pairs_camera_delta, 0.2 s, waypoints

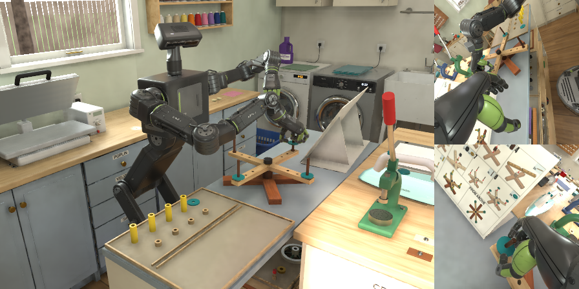R 307 -2 1519, 5 86 51, 99 4 -16, 23, tips 17 20 106, 16 73 108, 6 45 64, -10 42 58, -22 41 52. L 229 -185 1722, 1 93 36, 12 -36 92, 72, tips 15 -3 124, 21 -90 125, 4 -90 126, -12 -91 121, -28 -93 108. Base. Camera 663, -2 -93 -36

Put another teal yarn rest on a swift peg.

R: position x=+0 y=+9 z=+4 rotation rx=-0.4 ry=-0.1 rz=+0.3 grip=-15 thumb thumb_x=-2 thumb_y=+3 thumb_z=-1 index index_x=+1 index_y=-4 index_z=-1 middle middle_x=+0 middle_y=+0 middle_z=+0 ring ring_x=+0 ring_y=-1 ring_z=+1 little little_x=+1 little_y=-1 little_z=+1 | L: position x=+0 y=+0 z=-1 rotation rx=-0.4 ry=+0.4 rz=-0.3 grip=-1 thumb thumb_x=+0 thumb_y=+0 thumb_z=+1 index index_x=+0 index_y=+0 index_z=+1 middle middle_x=+0 middle_y=+0 middle_z=+0 ring ring_x=+0 ring_y=+0 ring_z=+0 little little_x=+0 little_y=+0 little_z=+0 | base forward=-1 left=+0 turn_left=+0.0
